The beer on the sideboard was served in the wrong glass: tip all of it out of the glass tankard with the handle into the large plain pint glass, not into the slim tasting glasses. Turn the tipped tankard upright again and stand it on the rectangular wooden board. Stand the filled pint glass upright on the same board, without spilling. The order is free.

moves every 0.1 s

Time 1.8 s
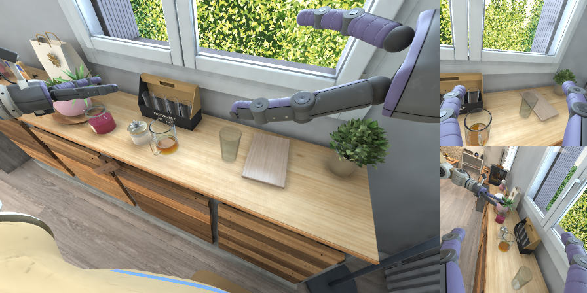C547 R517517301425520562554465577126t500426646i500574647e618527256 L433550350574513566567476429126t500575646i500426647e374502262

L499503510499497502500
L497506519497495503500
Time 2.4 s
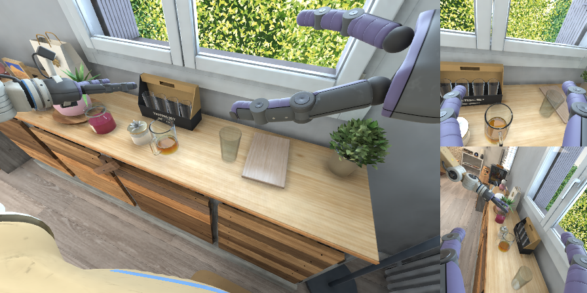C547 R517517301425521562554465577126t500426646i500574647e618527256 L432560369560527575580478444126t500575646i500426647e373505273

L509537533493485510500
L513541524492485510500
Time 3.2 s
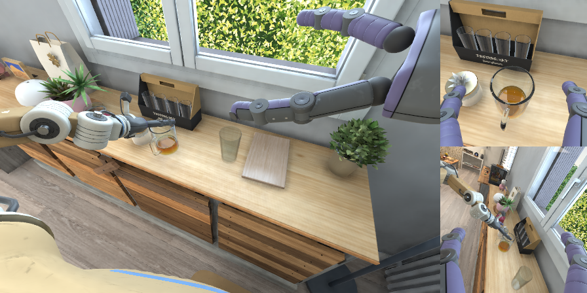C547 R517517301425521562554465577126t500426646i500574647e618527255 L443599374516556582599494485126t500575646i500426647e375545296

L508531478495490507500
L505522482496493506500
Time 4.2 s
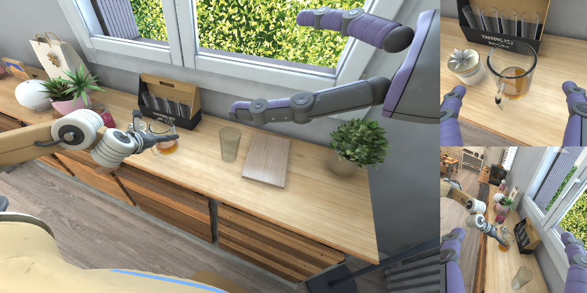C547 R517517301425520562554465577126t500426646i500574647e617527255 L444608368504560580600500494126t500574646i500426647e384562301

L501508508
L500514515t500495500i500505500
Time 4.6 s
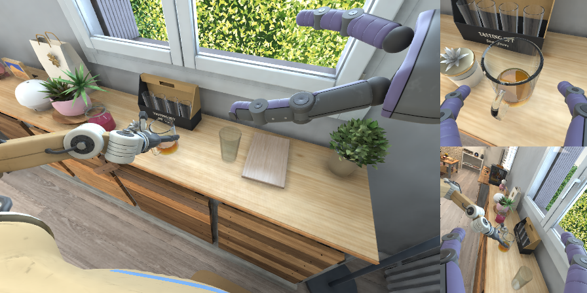C547 R517517301425521562554465577126t500426646i500574647e617527255 L444615375504560580600501495118t500568646i500433647e383563300

L501517525t500488503i500519504e509505509
L501514521t500498501i500506501e509498513
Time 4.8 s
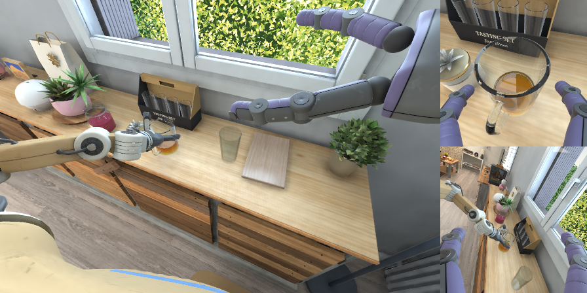C547 R517517301425521562554465577126t500426646i500574647e617527255 L444619381504560580600501495104t500562648i500441649e385565301

L501510517t500490502i500516502e508496512
L501507511t500506498i500490497e507498509
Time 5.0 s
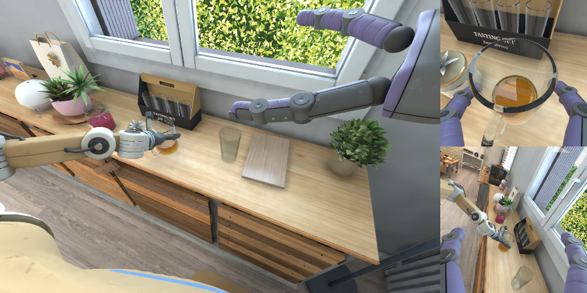C547 R517517301425520562554465577126t500426646i500574647e617527255 L444622384504560580600500495097t500560649i500446649e387564304

L501504507t500505498e505499506
L501501503
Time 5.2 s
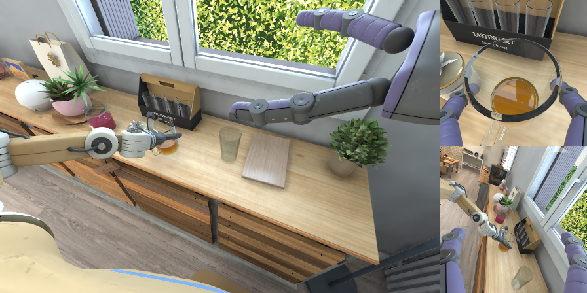C547 R517517301425520562554465577126t500426646i500574647e617527255 L444623385504560580600500495111t500565647i500437647e388564305

hold
hold
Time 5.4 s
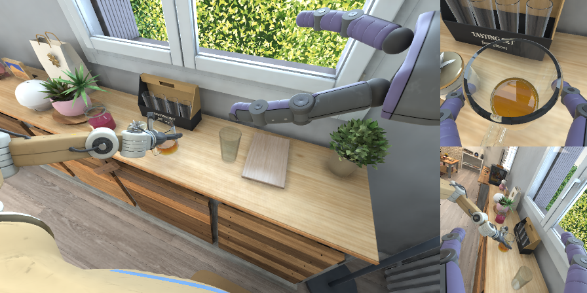C547 R517517301425520562554465577126t500426646i500574647e617527255 L445623386504560580600500494115t500566646i500434647e388564305

L500498499
Lt500492500i500506500
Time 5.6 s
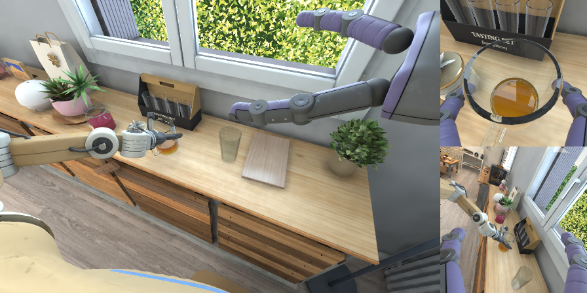C547 R517517301425520562554465577126t500426646i500574647e617527255 L444623386504560580600500494116t500567646i500434647e388564305

Lt500487500i500512500
Li500512500
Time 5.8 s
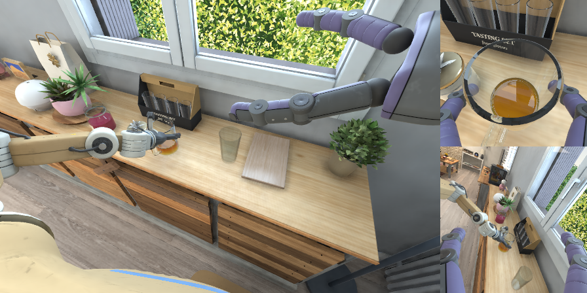C547 R517517301425520562554465577126t500426646i500574647e617527255 L444623386504560580600500494099t500558646i500442647e388564305

Lt500493500i500512500
Lt500496500i500512500
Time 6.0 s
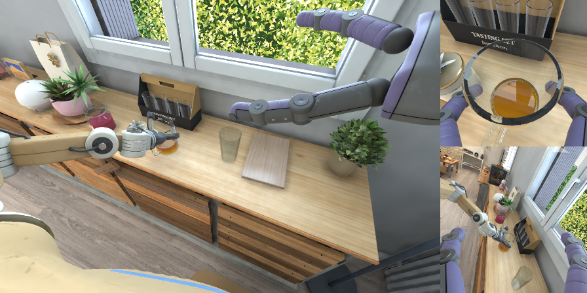C547 R517517301425520562554465577126t500426646i500574647e617527255 L444623386504560580600500494091t500554646i500447647e388564305

Lt500503500i500512500
Lt500498501i500514500
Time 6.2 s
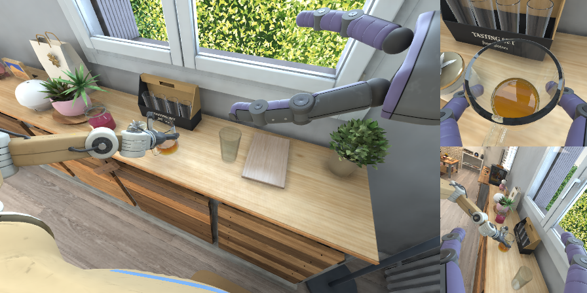C547 R517517301425520562554465577126t500426646i500574647e617527255 L444623386504560580600500495090t500556646i500449646e388564305

Lt500485501i500529498
L502497498t500473500i500540494
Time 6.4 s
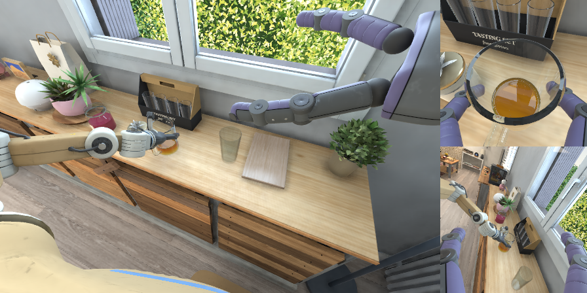C547 R517517301425521562554465577126t500426646i500574647e618527255 L444623386504560580600500495087t500555647i500451647e388564305

R501499498 L502492497t500474499
L503484495t500469496i500544490
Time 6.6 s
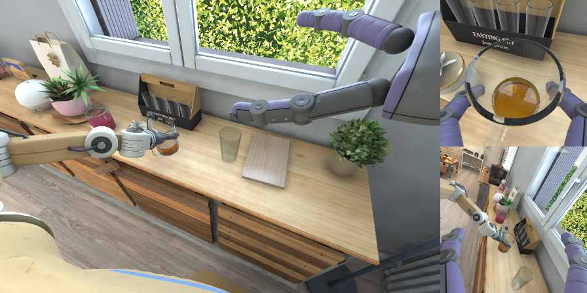C547 R517517301425520562554466577126t500426646i500574647e618527255 L445622385504560580600500494086t500554647i500451647e388563305

L508471492500501499500
L515462487500502499500
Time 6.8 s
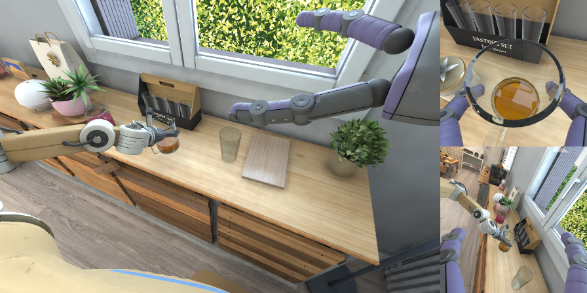C547 R517517300424521562554465577126t500426646i500574647e618527255 L447616383506560580600500493086t500553646i500451647e387562305

L526458485500503499500t500471497
L536459487500505499500
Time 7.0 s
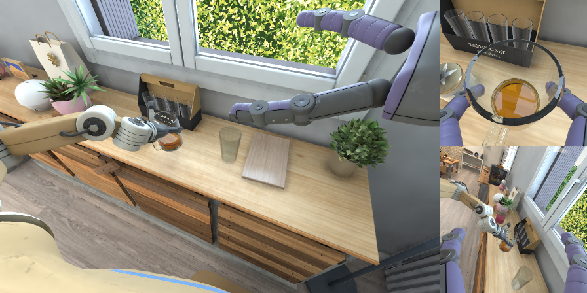C547 R517517300425520562554465577126t500426646i500574647e618527255 L453609380508560579600499490086t500553646i500451647e389561307

L536464489500505499500
L533469490500504499500e537503529
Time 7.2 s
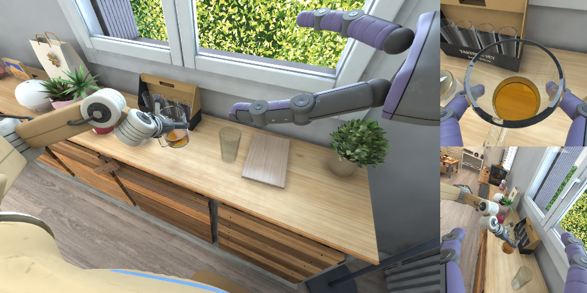C547 R517517300424520562554466577126t500426646i500574647e617527255 L460602378512560579599498486086t500553646i500451647e395563312

L530473490500503499500e535479533
L529474489500503499500e530453535
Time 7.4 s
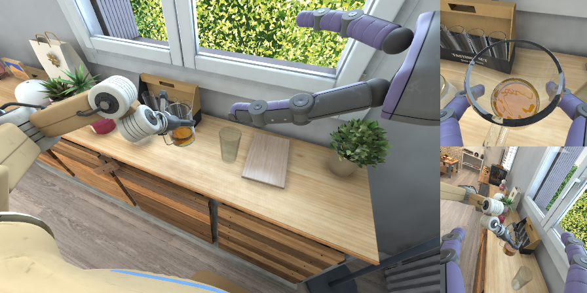C547 R517517300425521562554465577126t500426646i500574647e617527255 L466598376515560578599497484086t500553646i500451647e402560318

L524476489500503500500e526440529
L521478489499502500500e525442522
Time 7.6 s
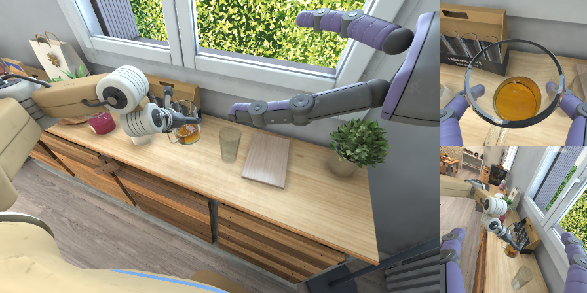C547 R517517300425520562554465577126t500426646i500574647e617527255 L471594374517560578598497481086t500553646i500451647e406548324

L524477487499503499500e528444515
L533473484499504499500e538442512
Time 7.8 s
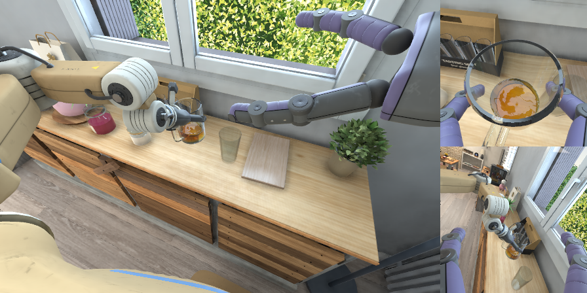C547 R517517300425520562554465577126t500426646i500574647e617527255 L476590372519561577598495479086t500553646i500451647e412537328

L540469480499505499500e547443508
L546467477500506499500e551443501
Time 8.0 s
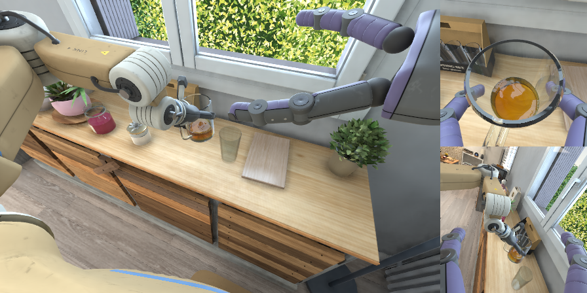C547 R517517300425520562554465577126t500426646i500574647e617527255 L485584368523561576597494475086t500553646i500451647e421525330

L547471475500507499500e548450494
L548476475499507498500e546455488
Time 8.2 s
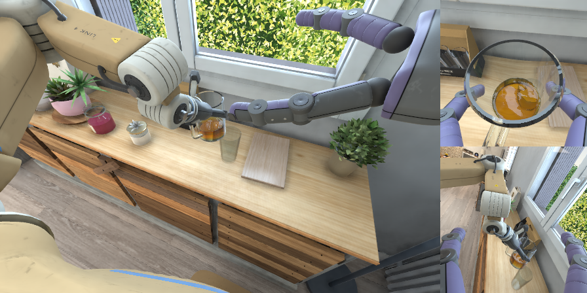C547 R517517300424520562554465577126t500426646i500574647e617527255 L494579363527560575595494470086t500553646i500451647e431514329

L549482476499507498500e544465487
L550491477499508498500e540482490
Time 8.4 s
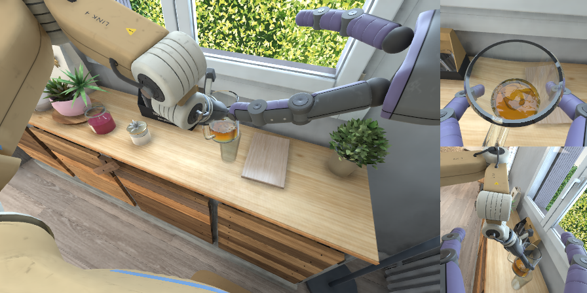C547 R517517300424520562554465577126t500426646i500574647e617527255 L505577359531561573594492466086t500553646i500451647e441506326

L552501479499509498500e537499495
L550512483499509497500
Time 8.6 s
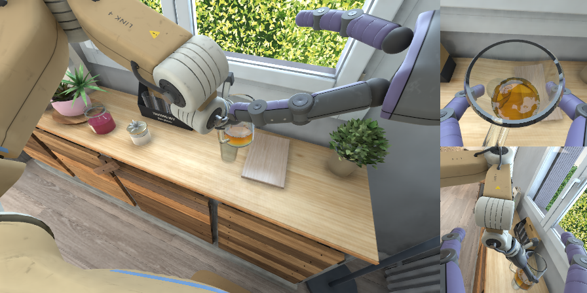C547 R517517300425520562554465577126t500426646i500574647e617527255 L516579355537561570591491460086t500553646i500451647e449505325

L546523487499509497500
L539532493500508497500
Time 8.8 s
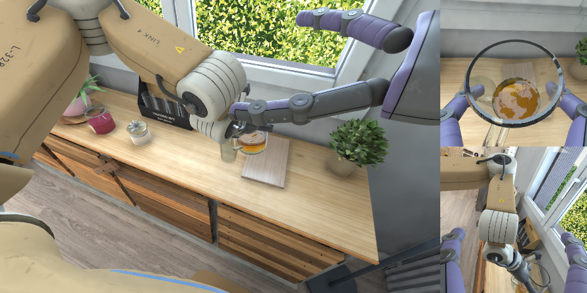C547 R517517300425520562554466577126t500426646i500574647e616527255 L525584353542561568589489455086t500553646i500451647e455510325

L534539497500508497500
L527541501500507498500
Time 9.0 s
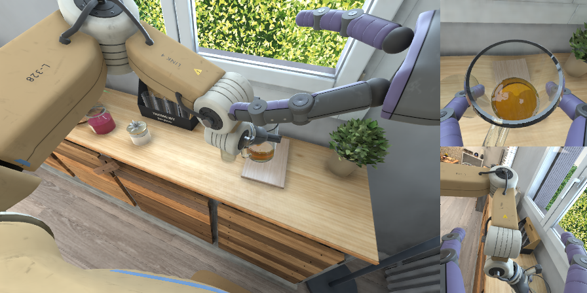C547 R517517300425520562554465577126t500426646i500574647e616527255 L532594353546560565586488451086t500553646i500451647e459517327

L519535503500505498500e504531506
L511525502500504498500e501520504
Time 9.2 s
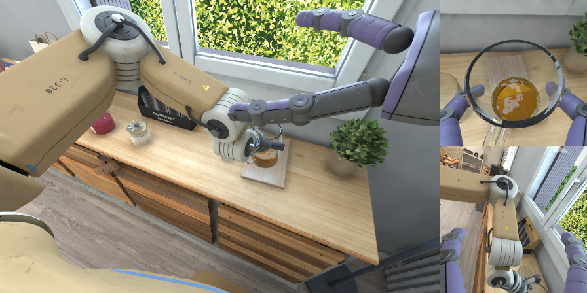C547 R517517300425520562554465577126t500426646i500574647e616527255 L536601354548560564585487448086t500553646i500451647e461524327

L506514500
L501504500
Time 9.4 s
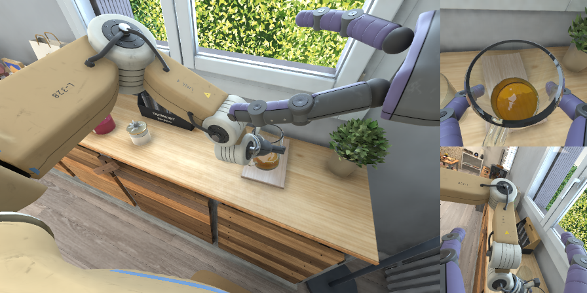C547 R517517300425520562554465577126t500426646i500574647e616527255 L538604354549560563584487447086t500553646i500451647e461527328

L499500499
L498497499
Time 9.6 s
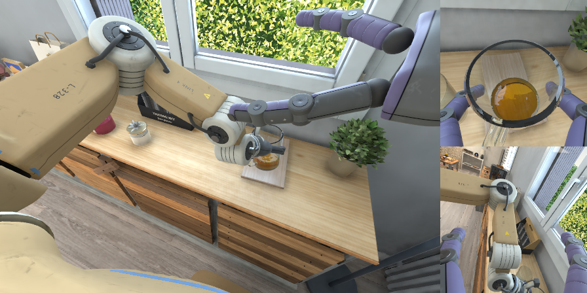C547 R517517300424520562554465577126t500426646i500574647e616527255 L538604354549560563584487447086t500553646i500451647e461527328

hold
hold
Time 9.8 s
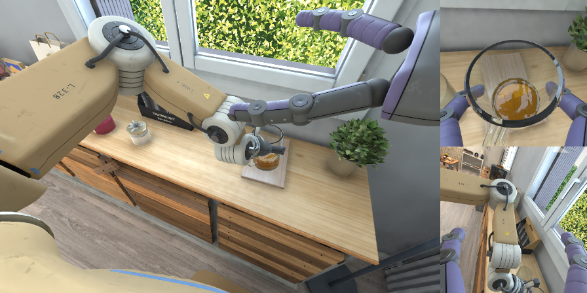C547 R517517300424520562554465577126t500426646i500574647e616527255 L538604354550560563584487447086t500553646i500451647e461527328

hold
L499496498
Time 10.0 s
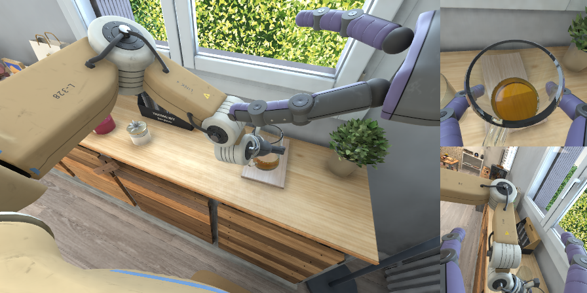C547 R517517300424520562554465577126t500426646i500574647e616527255 L538604354550560563584487447086t500553646i500451647e461527328

L498495497
hold
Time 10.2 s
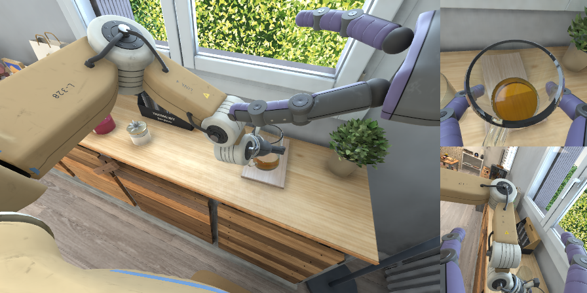C547 R517517300424520562554465577126t500426646i500574647e616527255 L537604354550560563584486447086t500553646i500451647e461527328

hold
hold
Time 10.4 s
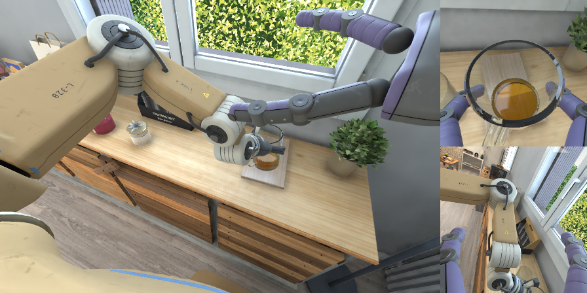C547 R517517300424520562554465577126t500426646i500574647e616527255 L537604354550560563584487447086t500553646i500451647e461527328

L498495501498500497500
L496493503496500494500
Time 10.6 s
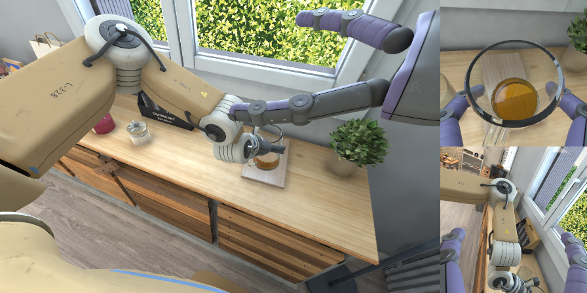C547 R517517300424520562554465577126t500426646i500574647e616527255 L537603354551560562583483447086t500553646i500451647e460527328

L492490506494500490500
L489488507492500487500
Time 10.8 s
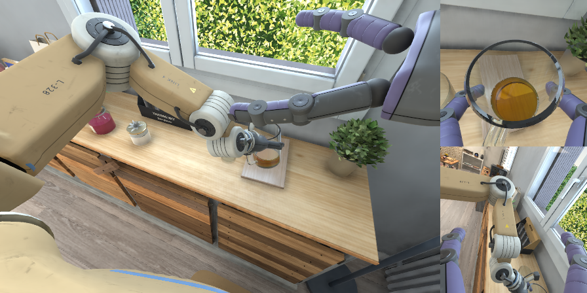C547 R517517300424520562554465577126t500426646i500574647e616527255 L536602356555559559582475448086t500553646i500451647e454527330

L487487508491500485500
L487487506490501484500
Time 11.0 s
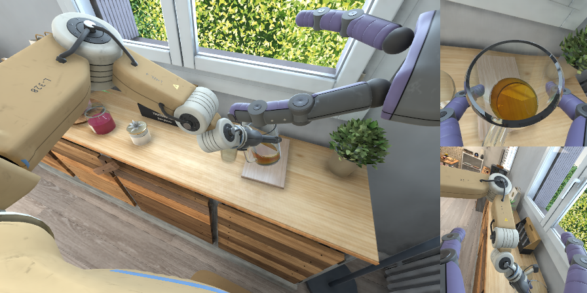C547 R517517300424520562554465577126t500426646i500574647e617527255 L534600358561556556579463451086t500553646i500451647e446527331

L487487506489501483500
L487487506489500482500
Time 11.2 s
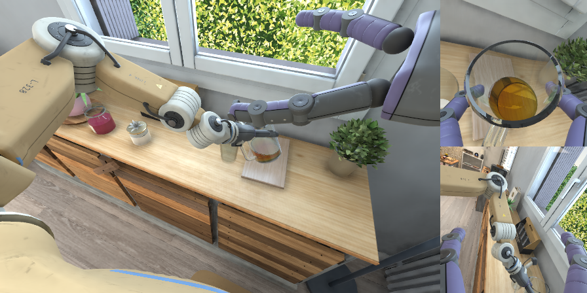C547 R517517300424520562554465577126t500426646i500574647e617527255 L531598359568553551574450454086t500553646i500451647e437529332

L488488506490500482500
Re500502500 L489490505490500483500e465524497
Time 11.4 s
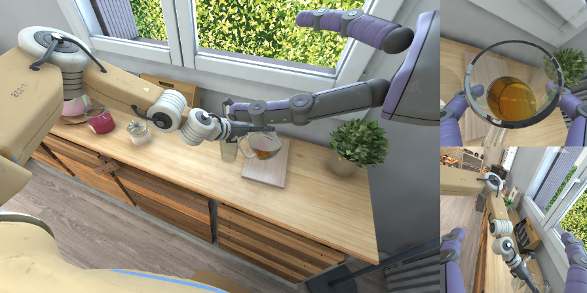C547 R517517300424520562554465577126t500426646i500574647e617527255 L529596360574548548567439458086t500553646i500450647e429532332

L491491504490500483500
L493491503490500483500
